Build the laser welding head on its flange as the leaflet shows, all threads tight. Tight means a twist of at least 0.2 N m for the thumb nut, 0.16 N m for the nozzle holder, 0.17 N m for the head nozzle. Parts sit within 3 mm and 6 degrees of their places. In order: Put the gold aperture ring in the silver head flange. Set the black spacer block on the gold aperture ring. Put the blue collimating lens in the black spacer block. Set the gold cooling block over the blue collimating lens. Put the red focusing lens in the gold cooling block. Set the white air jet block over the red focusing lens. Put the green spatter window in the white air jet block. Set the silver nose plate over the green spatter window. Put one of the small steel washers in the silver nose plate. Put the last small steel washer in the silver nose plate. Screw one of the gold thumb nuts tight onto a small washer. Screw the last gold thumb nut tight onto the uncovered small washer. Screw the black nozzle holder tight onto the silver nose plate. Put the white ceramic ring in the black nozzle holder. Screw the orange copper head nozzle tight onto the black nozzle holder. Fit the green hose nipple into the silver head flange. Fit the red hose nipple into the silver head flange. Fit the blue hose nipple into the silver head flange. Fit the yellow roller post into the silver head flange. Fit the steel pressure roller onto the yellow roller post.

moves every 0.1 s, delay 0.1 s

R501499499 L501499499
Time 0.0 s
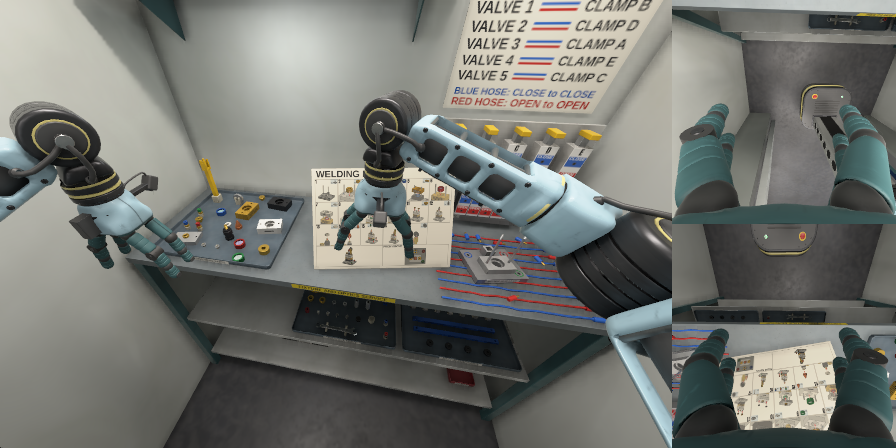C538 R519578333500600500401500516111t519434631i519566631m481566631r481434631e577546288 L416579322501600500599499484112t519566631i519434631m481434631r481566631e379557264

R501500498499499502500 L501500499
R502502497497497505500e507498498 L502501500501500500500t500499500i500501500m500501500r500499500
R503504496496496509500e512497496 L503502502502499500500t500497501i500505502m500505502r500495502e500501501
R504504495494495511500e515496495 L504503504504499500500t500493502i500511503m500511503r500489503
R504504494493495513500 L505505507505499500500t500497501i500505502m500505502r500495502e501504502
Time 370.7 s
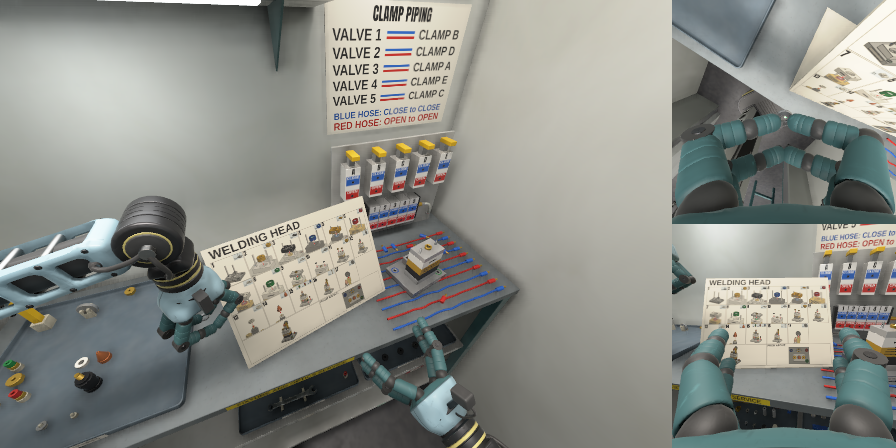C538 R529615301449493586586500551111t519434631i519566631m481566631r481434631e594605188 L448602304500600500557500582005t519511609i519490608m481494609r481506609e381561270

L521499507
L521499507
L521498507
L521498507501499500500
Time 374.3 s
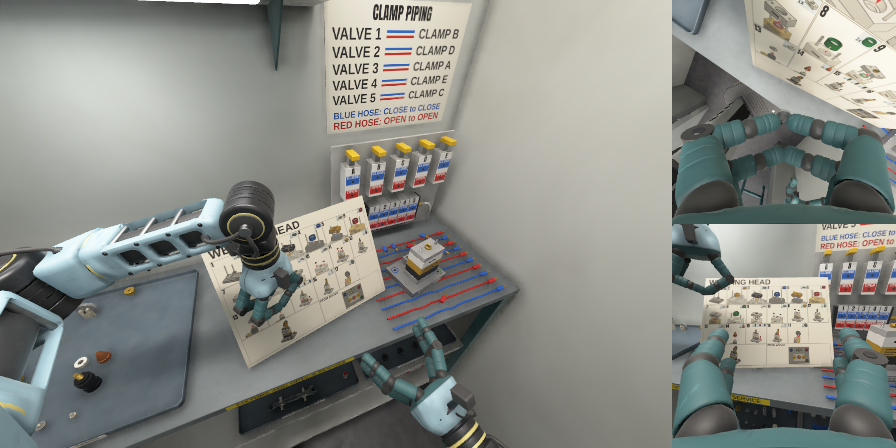C538 R529615301449493586586500551111t519434631i519566631m481566631r481434631e594605187 L473602314500600500554500584005t519510609i519489609m481494609r481506609e401565295

L514501505
L513500505
L513500505501499500500
L513500505
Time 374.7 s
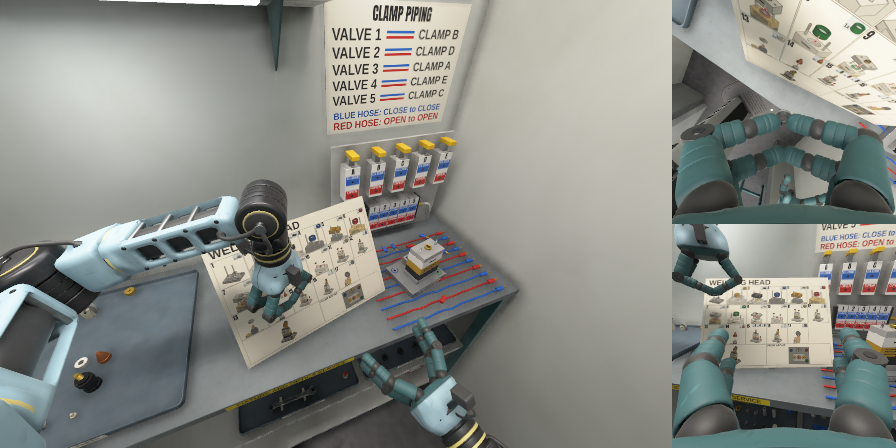C538 R529615301449493586586500551111t519434631i519566631m481566631r481434631e594605187 L477603316500600500554500584005t519510609i519489609m481494609r481506609e405565297

L513501505
L513501505
L513501505
L512501505500499500500e511496507
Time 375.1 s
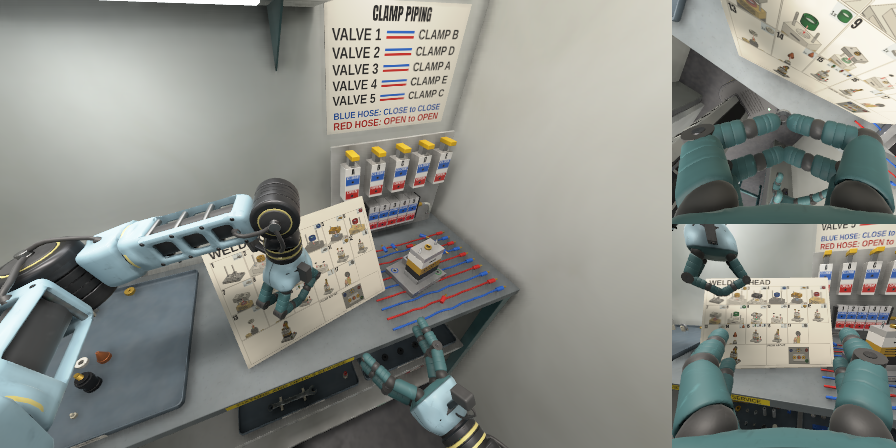C538 R529615301449493586586500551111t519434631i519566631m481566631r481434631e594605187 L481603318500600501554500584005t519510609i519489609m481494609r481506609e409565300

L512502505
L512502505e510492506
L512502505
L512501505
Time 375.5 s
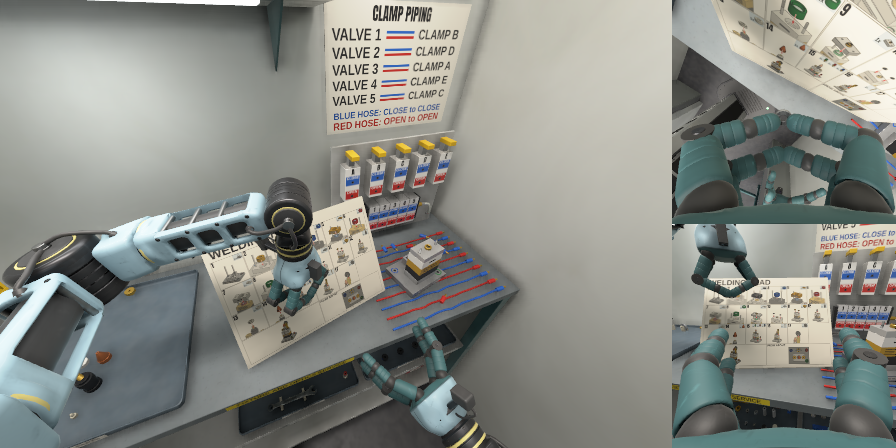C538 R529616301449493586586500551111t519434631i519566631m481566631r481434631e594605187 L485605320499600500553500585005t519510609i519489609m481494609r481506609e412564302

L513501505
L513501505
L513501504500499499500
L513501504
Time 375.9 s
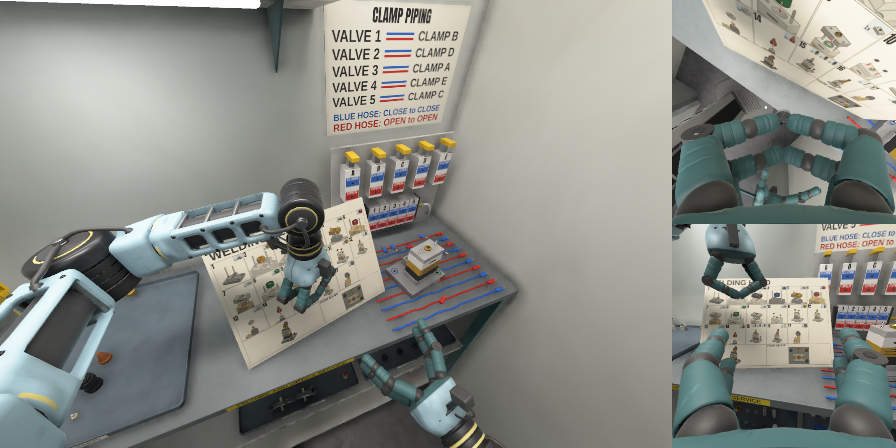C538 R529616301449493586586500551111t519434631i519566631m481566631r481434631e594605187 L489605322500600500553500585005t519510609i519489609m481494609r481506609e416564304

L513501504
L513501504501499500500
L513501504
L513501504
